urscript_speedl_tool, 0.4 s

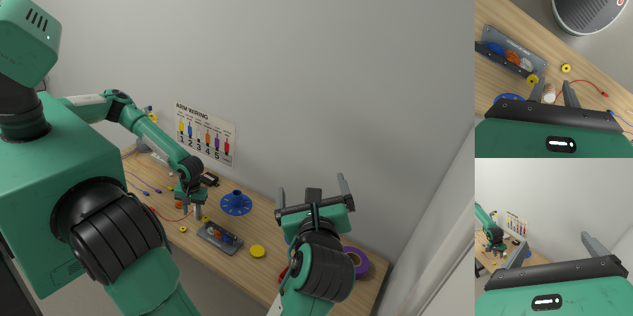R 169 416 486, 12 7 99, 90 -42 -8, 110. L -124 871 846, 0 100 0, -98 0 21, 37. Base. Camera 970, 3 59 81, 100 -5 0

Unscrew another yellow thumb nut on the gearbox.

speedl(in_tool([0.000, 0.000, 0.000, 0.00, 0.00, 0.00]), a=5) # right
rq_move(0) # right
speedl(in_tool([-0.023, -0.057, -0.001, 0.00, -0.01, 2.03]), a=5) # left
rq_move(165) # left
set_base([0.000, 0.000, 0.000])
